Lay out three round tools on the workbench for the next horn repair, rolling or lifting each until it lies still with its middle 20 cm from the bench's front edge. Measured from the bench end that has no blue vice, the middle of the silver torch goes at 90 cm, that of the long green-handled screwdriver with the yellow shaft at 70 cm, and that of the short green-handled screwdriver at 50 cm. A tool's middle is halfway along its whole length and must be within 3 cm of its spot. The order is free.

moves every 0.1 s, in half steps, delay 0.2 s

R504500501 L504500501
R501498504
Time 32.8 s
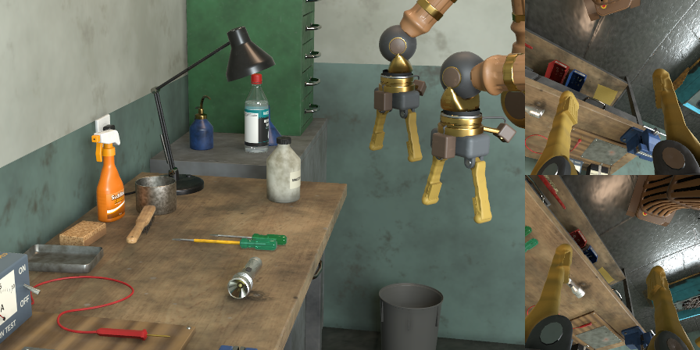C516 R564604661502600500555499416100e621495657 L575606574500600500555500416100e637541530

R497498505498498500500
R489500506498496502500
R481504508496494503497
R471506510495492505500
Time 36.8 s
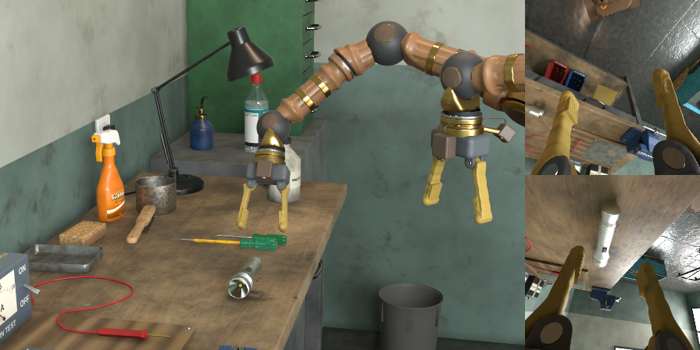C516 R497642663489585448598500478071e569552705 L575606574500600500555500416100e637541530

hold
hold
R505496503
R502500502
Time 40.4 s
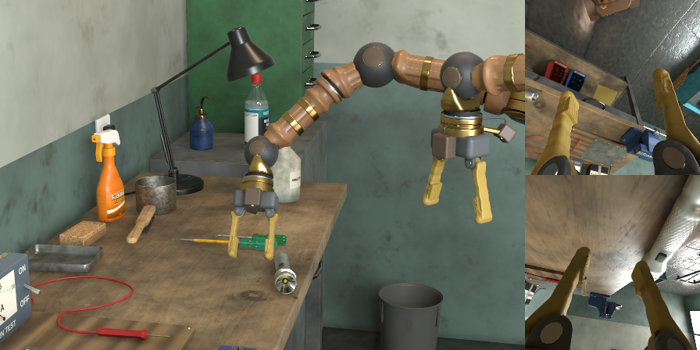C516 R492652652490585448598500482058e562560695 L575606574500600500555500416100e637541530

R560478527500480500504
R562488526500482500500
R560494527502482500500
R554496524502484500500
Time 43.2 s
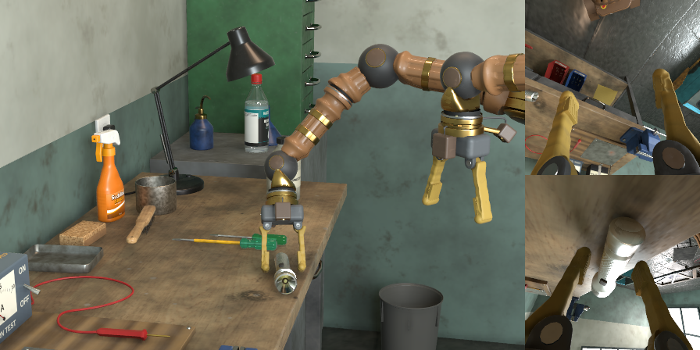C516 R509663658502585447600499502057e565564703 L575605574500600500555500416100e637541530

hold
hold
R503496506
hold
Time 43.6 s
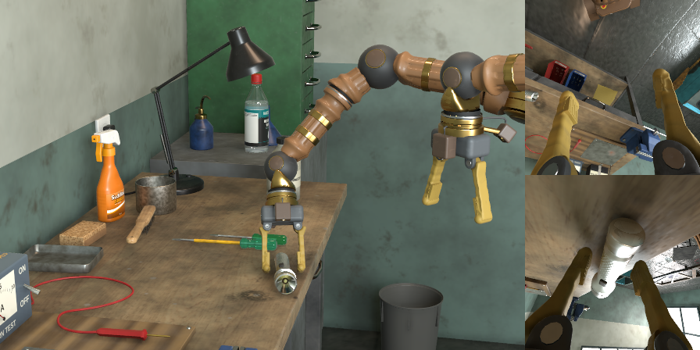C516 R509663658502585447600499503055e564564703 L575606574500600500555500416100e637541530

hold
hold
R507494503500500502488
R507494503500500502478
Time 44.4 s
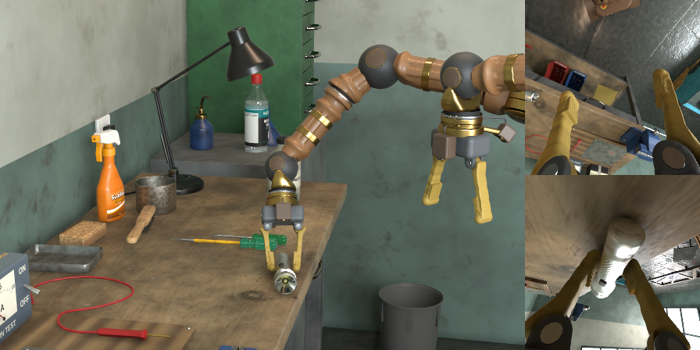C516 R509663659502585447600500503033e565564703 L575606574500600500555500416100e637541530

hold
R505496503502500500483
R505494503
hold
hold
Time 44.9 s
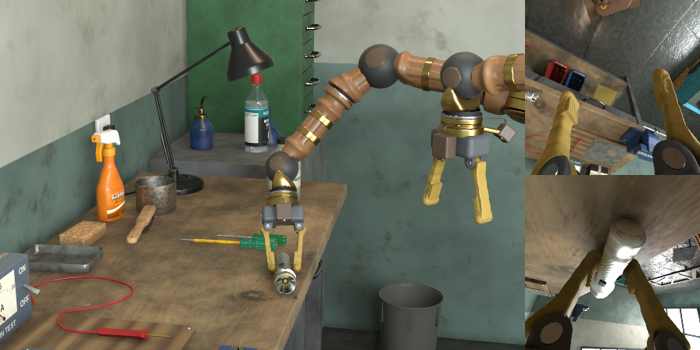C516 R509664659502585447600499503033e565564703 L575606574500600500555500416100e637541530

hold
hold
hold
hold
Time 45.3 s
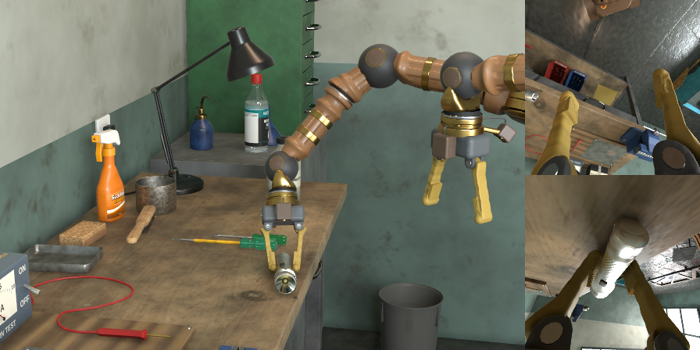C516 R509664659502585447600499503029e565563703 L575606574500600500555500416100e637541530

hold
hold
hold
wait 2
R505492505
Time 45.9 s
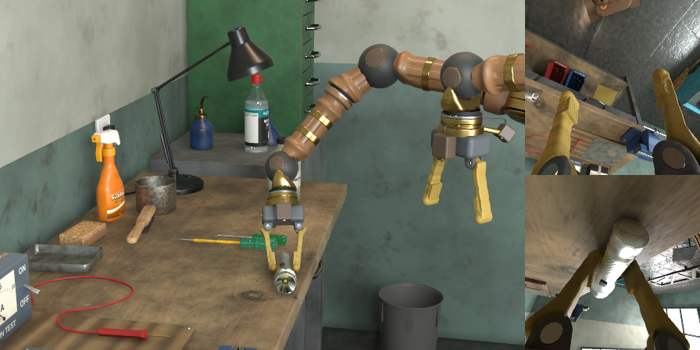C516 R509664659502585447600499503029e565563703 L575606574500600500555500416100e637541530

R505490505
R505486505
R503480504
R502476502
R498474500500506500500
R498472498500510500500
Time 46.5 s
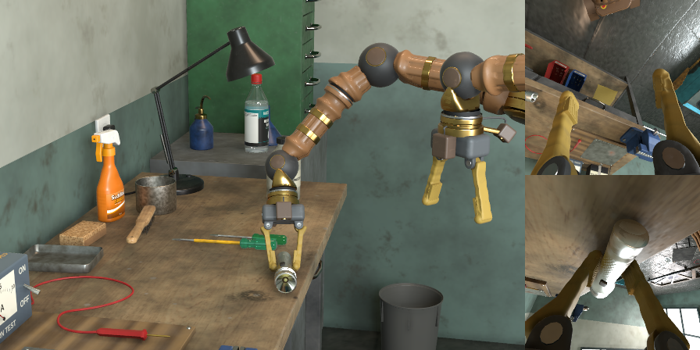C516 R509662659502585448600499503029e565562703 L575606574500600500555500416100e637541530

R493470495500518500500
R490468492498524500500
R486468489498528502500
R483470487500532502500
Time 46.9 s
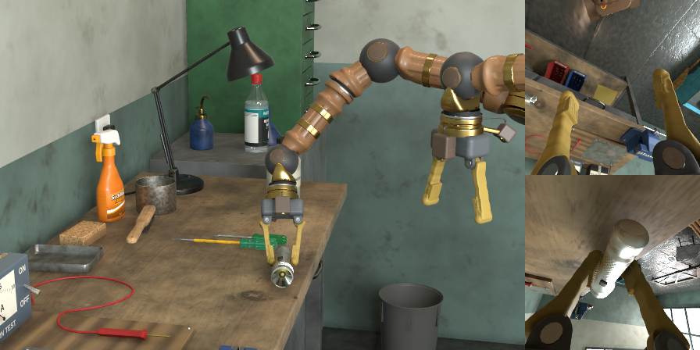C516 R508659658499585448600499497029e566559704 L575606574500600500555500416100e637541530

R478472484500534500500
R476472480500536500500
R473474477500538500500
R471476475500542500500
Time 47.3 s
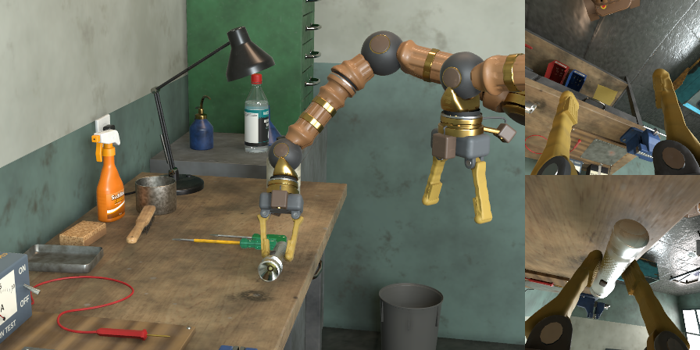C516 R505656655491585448598499482029e566556703 L575606574500600500555500416100e637541530

R468478474500544502500
R466480474500544502500
R464482472500546502500
R464484470498546502500
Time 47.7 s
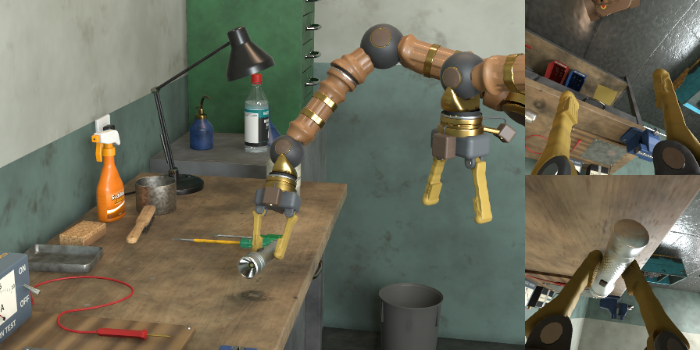C516 R499652650478585452591499458029e565551697 L575606574500600500555500416100e637541530

R461486469498548502500
R461486469498548500500
R461488469500550500500
R461490469500550500500
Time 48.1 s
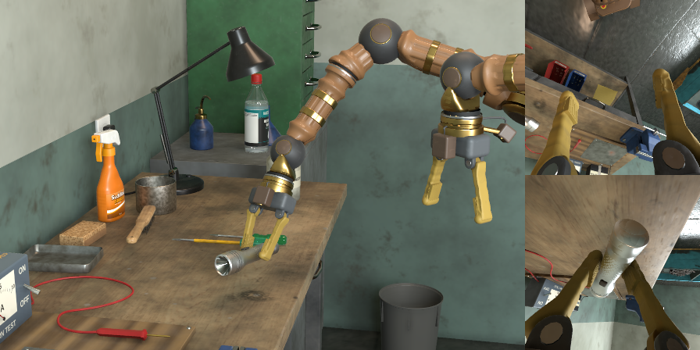C516 R492651645467585459577500436029e563548689 L575606574500600500555500416100e637541530

R462494471500550502500
R462496471500550502500
R462496473500548502500
R462498473500548502500
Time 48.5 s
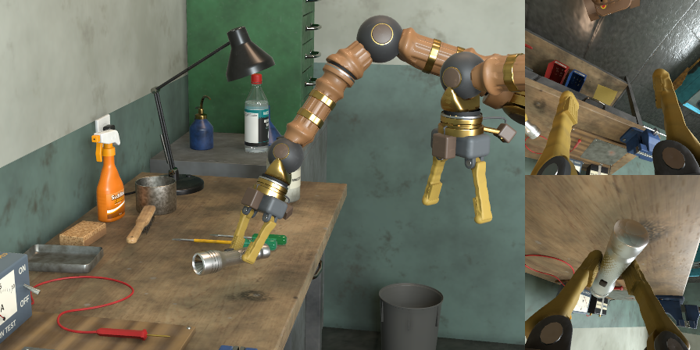C516 R486650641459585468560499420029e561546678 L575606574500600500555500416100e637541530

R464498474500548502500
R467500476500548502500
R467502476500546502500
R469504476500544502500
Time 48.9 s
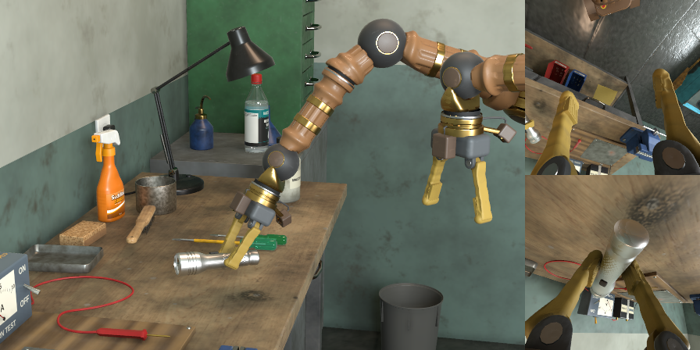C516 R479651636451585482533499406029e560548656 L575606574500600500555500416100e637541530

R471504475500542502500
R475506476500540502500
R477508478498538502500
R482510479498536502500
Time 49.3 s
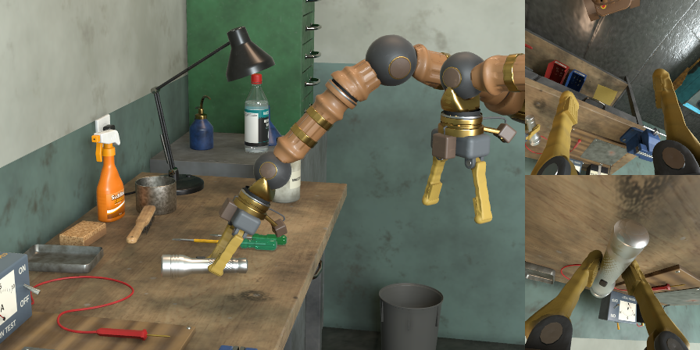C516 R473652632449586493513500401029e562553642 L575606574500600500555500416100e637541530

R484510483499532504500
R489512488500530502500
R494512491500526502500
R499514494500520502500
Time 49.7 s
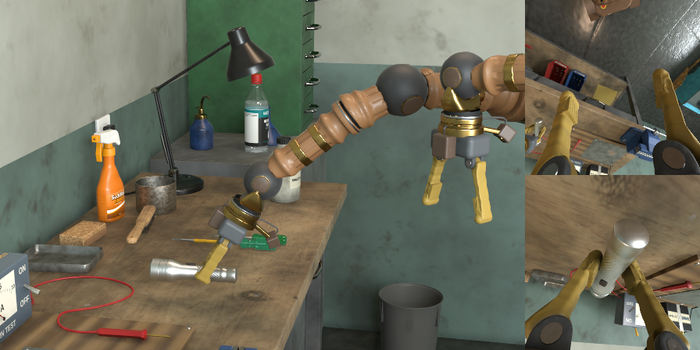C516 R468655627448585504490499400029e565568628 L575606574500600500555500416100e637541530

R502514500500514502500
R506512501
R507508505
R509502506
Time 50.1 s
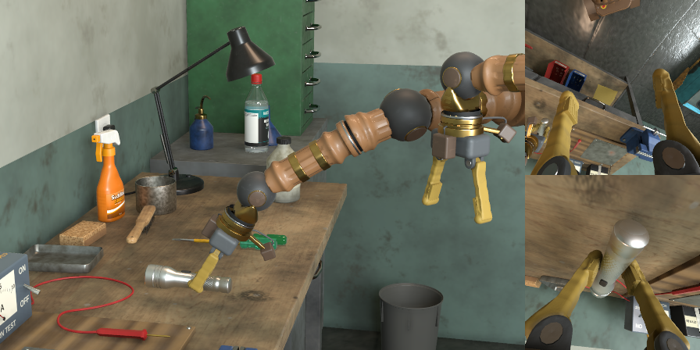C516 R467658626449585510480500402029e566575626 L575606574500600500555500416100e637541530

R510500508
R512496508498500502500
hold
hold
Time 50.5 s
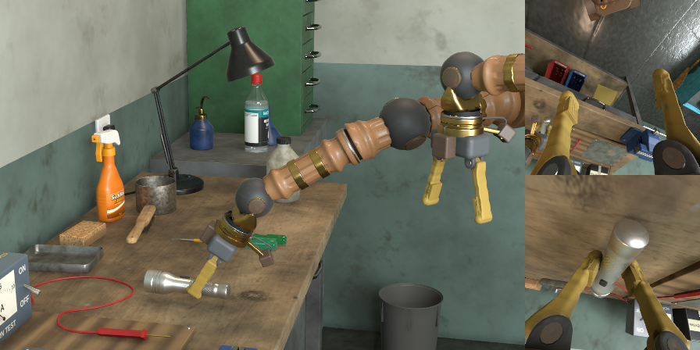C516 R466660625449585511479500402029e566578627 L575606574500600500555500416100e637541530

hold
R512492510
hold
R512494510
R512498510
R514502509
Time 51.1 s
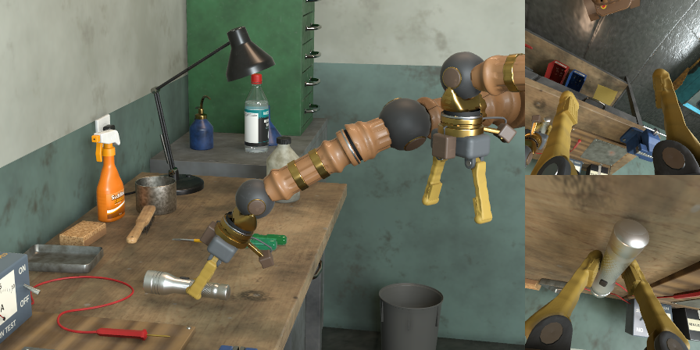C516 R466660625449585511479500402029e566578627 L575606574500600500555500416100e637541530

R514502509
R514502509
R514500509
R514500509
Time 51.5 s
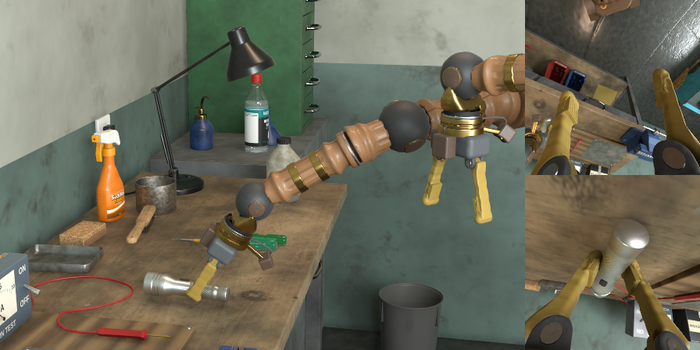C516 R466662625449585511479500402029e566580627 L575606574500600500555500416100e637541530

R514498509
R514496509
R514496509
hold
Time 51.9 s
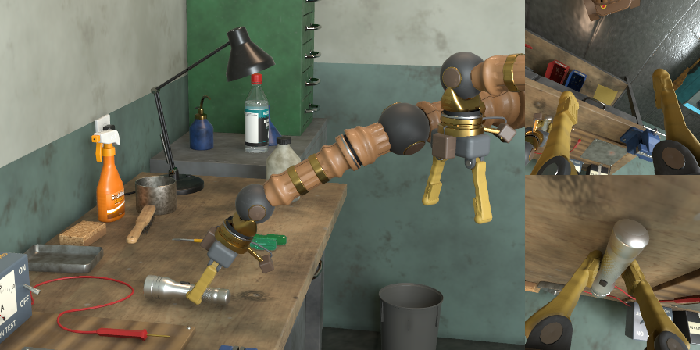C516 R466663625449585511479500402029e566581628 L575606574500600500555500416100e637541530

R514496509
hold
R514496509
R514498511
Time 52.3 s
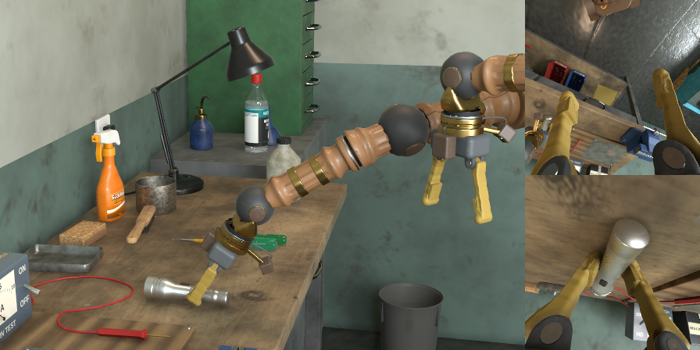C516 R466663625449585511479500402029e566581628 L575606574500600500555500416100e637541530

R515500513
R517500515
R516490511498500502500 L504500501
R516490511
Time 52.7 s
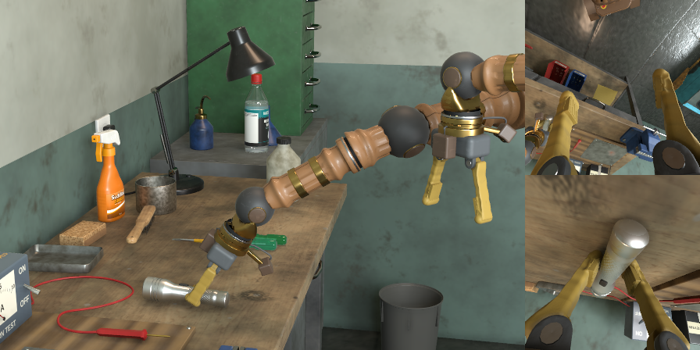C516 R466663624448585511479500402029e566582628 L575605574500600500555500416100e637541530

hold
hold
hold
hold
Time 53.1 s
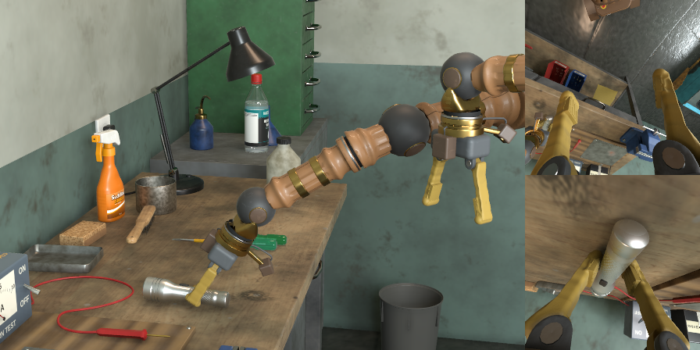C516 R466663624447584510480499402029e566581627 L575606574500600500555500416100e637541530

R512490510500500500507
hold
R512492510498500500514
R514494511498502500500
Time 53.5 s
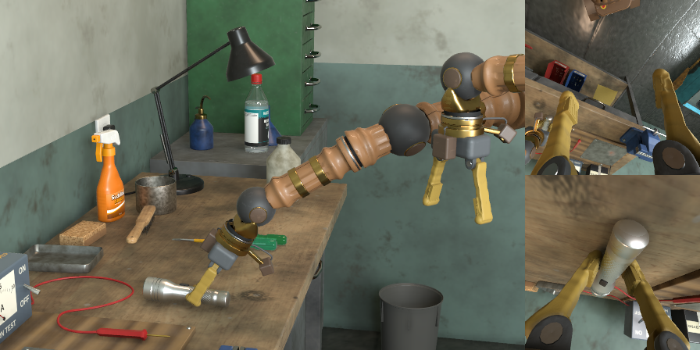C516 R466663624448585510480500402029e566581627 L575606574500600500555500416100e637541530

R515496513498502500491
R517496515500502500500
hold
hold
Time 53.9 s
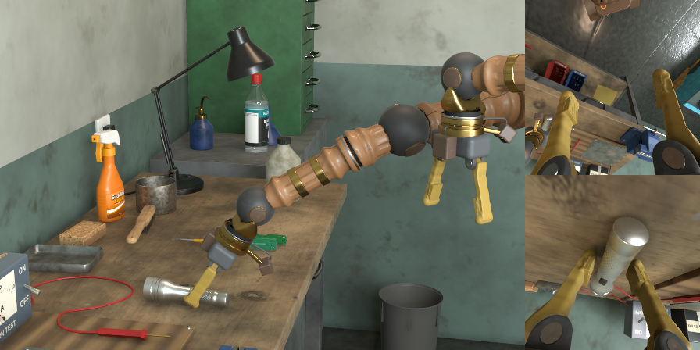C516 R466663624447584510480499402037e566581628 L575606574500600500555500416100e637541530

R515494513500502500504
hold
R514496511498502500508
hold
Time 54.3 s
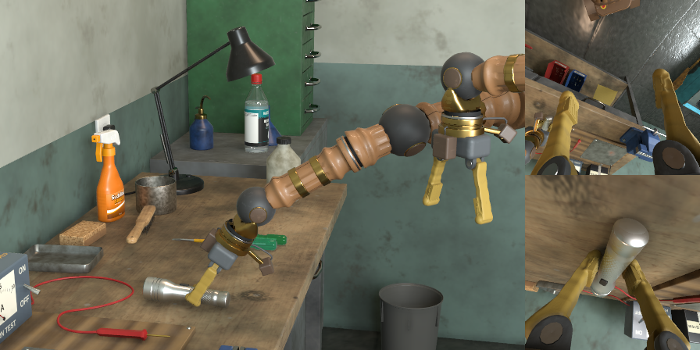C516 R466663624447584511479500402034e566581627 L575606574500600500555500416100e637541530

R515496513498500500507
R515494513
hold
hold
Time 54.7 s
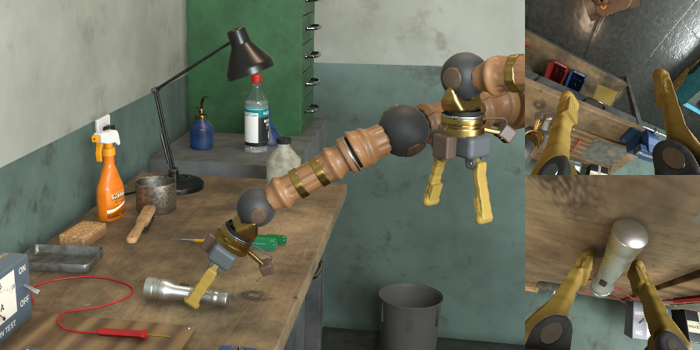C516 R466664624447584510479499402046e566581627 L575606574500600500555500416100e637541530

hold
R514490511
R514486511
R516478511
R516470511
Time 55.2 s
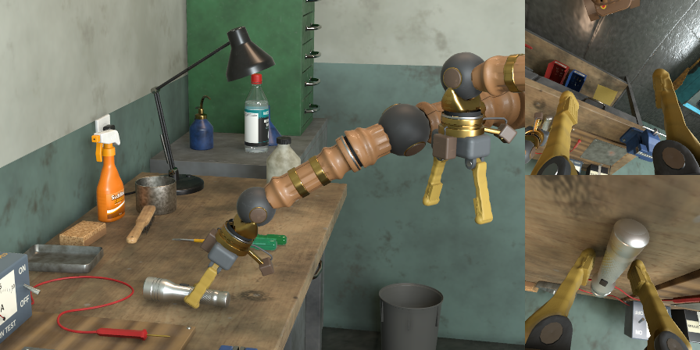C516 R466663624447584510480499402046e566580627 L575606574500600500555500416100e637541530

R516458509
R516450509
R516440511
R520434518
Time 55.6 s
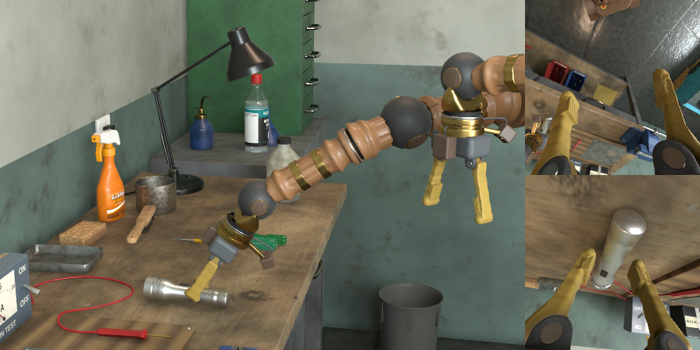C516 R466659624447584510480499402046e566577626 L575606574500600500555500416100e637541530

R523428526
R524426538499500496500
R525428554499500494500
R523434573497500494500
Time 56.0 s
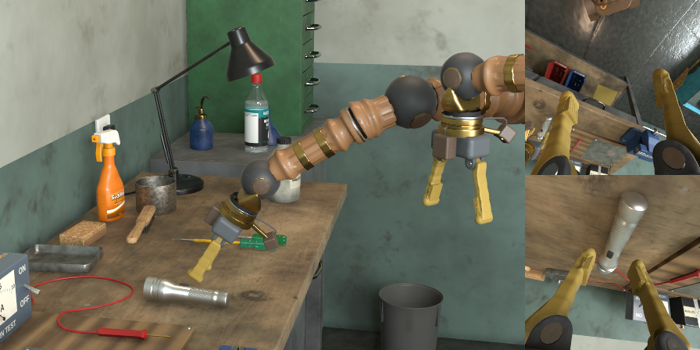C516 R468649625447584510480499402046e568567624 L575606574500600500555500416100e637541530

R522448589496500493500
R520460604498500492497
R520474612498500490500
R519482619498502490497
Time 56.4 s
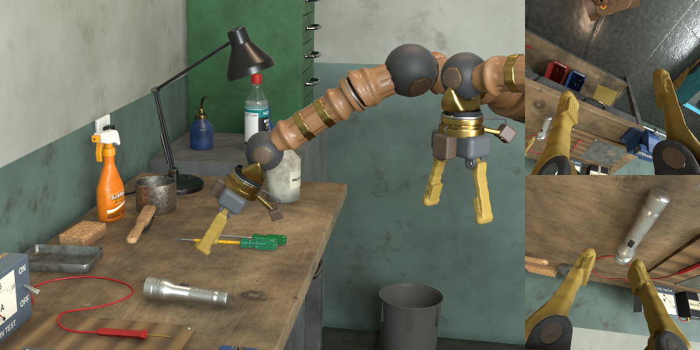C516 R471639638450586509480499402043e567552631 L575606574500600500555500416100e637541530

R518490621498502490500
R518494623498502490497
R518500623498500490500e470524567
R518504621498500492500e468532565
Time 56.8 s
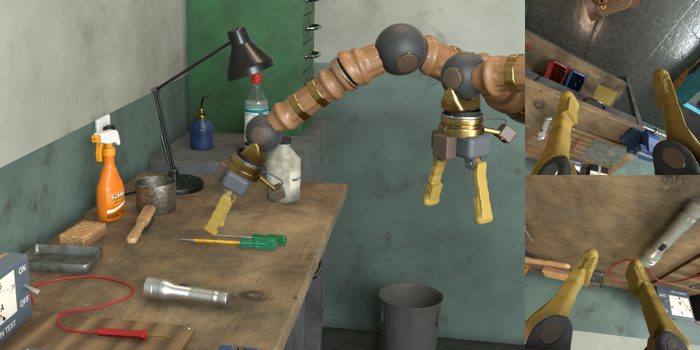C516 R473637654455589509480499402038e565546640 L575606574500600500555500416100e637541530

R515506619498500492500e472538563
R515510617498500492495
R512510614498502492500
R511512610498502492500
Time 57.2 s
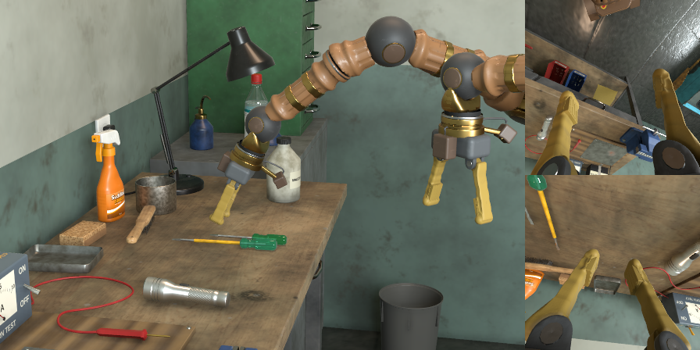C516 R475639674460591508480499402032e562545655 L575606574500600500555500416100e637541530

R512514602498502492500
R511518596499500494497
R511520586499500494500
R509522578
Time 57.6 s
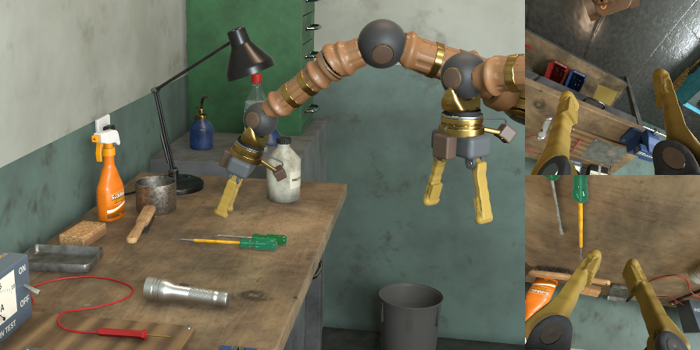C516 R477642690464593507479499402029e560548667 L575606574500600500555500416100e637541530

R509524566499500496500
R506526554
R506526540
R504524530
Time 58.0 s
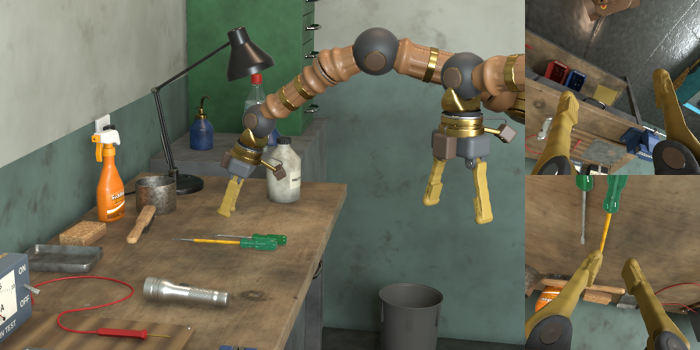C516 R477645700466594506479499402029e559552673 L575606574500600500555500416100e637541530

R504518520502502500500
R504512511
R505506505
hold
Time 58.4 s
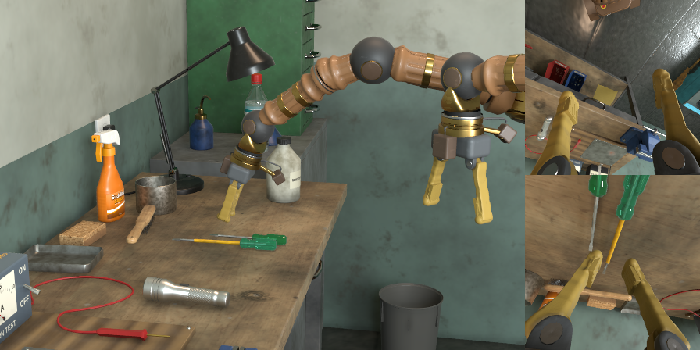C516 R477650704467594507479500402029e558557677 L575606574500600500555500416100e637541530

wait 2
R507498503
R507500503
R506504501
R506506501
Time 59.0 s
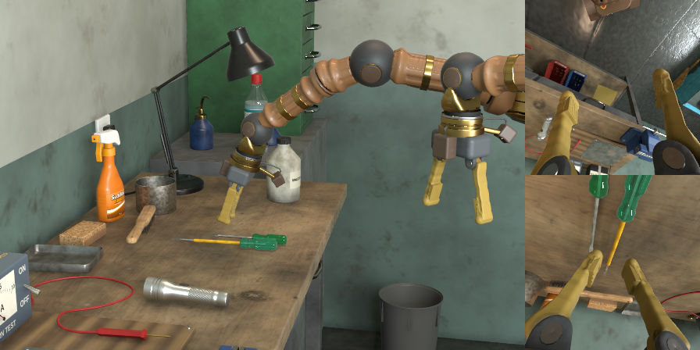C516 R477651704467594507479500402029e557558677 L575606574500600500555500416100e637541530

R506508501
R506510501
R508512500
R508512500
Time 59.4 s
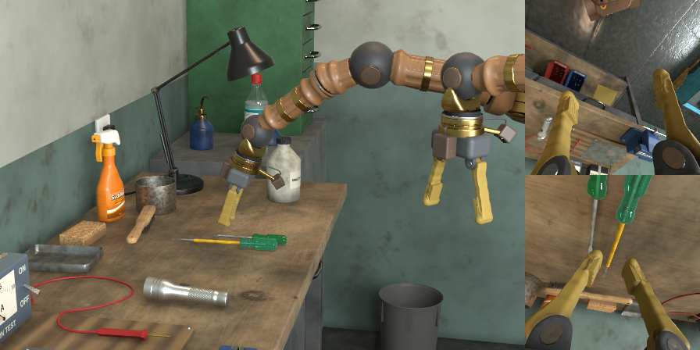C516 R477652704467594507479500402029e557559677 L575606574500600500555500416100e637541530

R508510500
R506510501
R507512503
R507512503
